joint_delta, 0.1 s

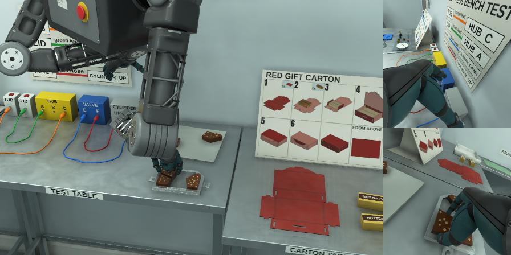R joints -25 16 -62 96 -54 -87 136, 142 -70 31, 20 10 -98, 54 -84 3, 31, tips 14 15 124, 15 77 125, 6 45 63, -11 43 56. L joints -44 2 -32 137 -66 -105 155, 213 240 254, 56 27 -78, 57 -81 13, 96, tips 15 12 123, 21 -106 124, 4 -106 125, -13 -107 122. Torso joints 629. Base. Camera -627 -1074 920, 57 65 -50, 76 -66 0

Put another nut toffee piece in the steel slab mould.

R496504500518501493487506t500495500i500503500m500500500r500500500 B500500500
